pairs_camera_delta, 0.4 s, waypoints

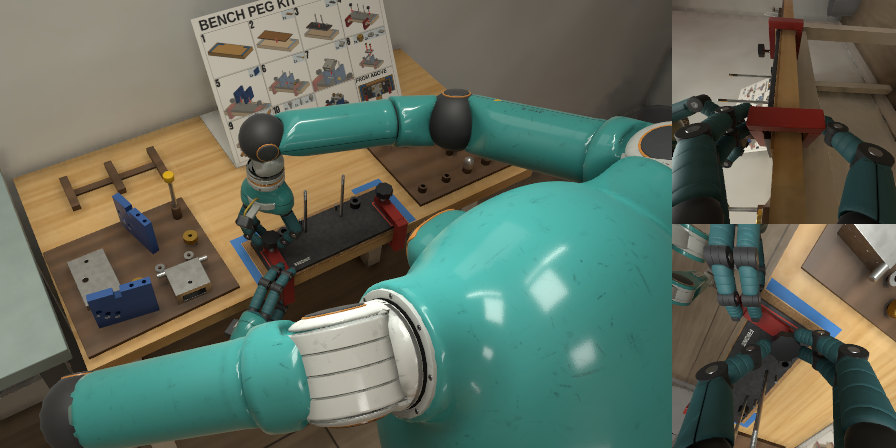R -115 25 1129, -3 65 76, -93 -30 22, 24, tips 0 -21 145, 12 19 146, -12 21 147. L -92 112 1149, 44 -66 60, -3 66 75, 70, tips 0 46 145, 12 -42 147, -12 -41 147. Base. Camera 934, 3 -66 -75

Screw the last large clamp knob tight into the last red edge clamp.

R: position x=+0 y=+0 z=+0 rotation rx=-1.3 ry=+33.3 rz=+38.7 grip=-14 thumb thumb_x=+0 thumb_y=+12 thumb_z=-4 index index_x=+0 index_y=-8 index_z=-3 middle middle_x=+0 middle_y=-11 middle_z=-3 | L: position x=+0 y=-1 z=-1 rotation rx=+0.1 ry=-0.1 rz=-0.1 grip=-15 thumb thumb_x=+0 thumb_y=-26 thumb_z=-4 index index_x=+0 index_y=+16 index_z=-2 middle middle_x=+0 middle_y=+16 middle_z=-2 | base forward=+1 left=+0 turn_left=+0.0
